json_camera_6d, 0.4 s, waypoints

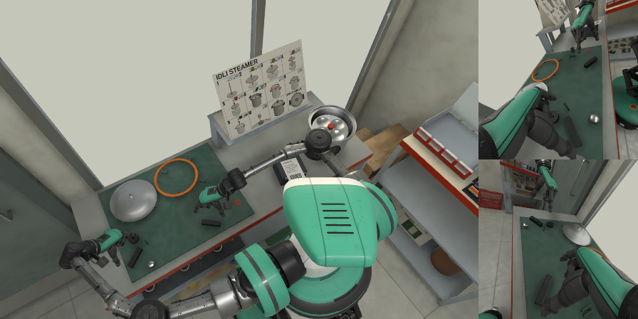R -119 210 1210, -3 73 68, -99 -11 7, 67, tips 15 -9 124, 15 102 125, 6 43 74, -10 40 66, -22 39 60. L -415 328 1129, 24 60 77, -37 79 -50, 71, tips 15 11 123, 16 -106 124, 6 -43 78, -10 -41 66, -21 -39 59. Base. Camera 1252, 0 -54 -84
{"right": {"position": [-0.119, 0.210, 1.210], "rotation": [-0.126, 0.673, -0.729, -0.992, -0.108, 0.071], "gripper": 0.067, "thumb": [0.015, -0.009, 0.124], "index": [0.015, 0.102, 0.125], "middle": [0.006, 0.043, 0.074], "ring": [-0.010, 0.040, 0.066], "little": [-0.022, 0.039, 0.060]}, "left": {"position": [-0.415, 0.328, 1.129], "rotation": [0.899, 0.159, -0.408, -0.365, 0.786, -0.499], "gripper": 0.071, "thumb": [0.015, 0.011, 0.123], "index": [0.016, -0.106, 0.124], "middle": [0.006, -0.043, 0.078], "ring": [-0.010, -0.041, 0.066], "little": [-0.021, -0.039, 0.059]}, "base": [0.000, 0.000, 0.000]}

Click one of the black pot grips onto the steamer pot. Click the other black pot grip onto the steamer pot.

{"right": {"position": [-0.118, 0.217, 1.220], "rotation": [-0.132, 0.671, -0.730, -0.991, -0.114, 0.074], "gripper": 0.066, "thumb": [0.015, -0.008, 0.124], "index": [0.015, 0.102, 0.125], "middle": [0.006, 0.043, 0.074], "ring": [-0.010, 0.040, 0.066], "little": [-0.021, 0.039, 0.060]}, "left": {"position": [-0.414, 0.336, 1.140], "rotation": [0.899, 0.159, -0.408, -0.365, 0.786, -0.498], "gripper": 0.072, "thumb": [0.015, 0.012, 0.123], "index": [0.016, -0.106, 0.124], "middle": [0.007, -0.043, 0.074], "ring": [-0.010, -0.041, 0.065], "little": [-0.021, -0.039, 0.059]}, "base": [0.000, 0.000, 0.000]}
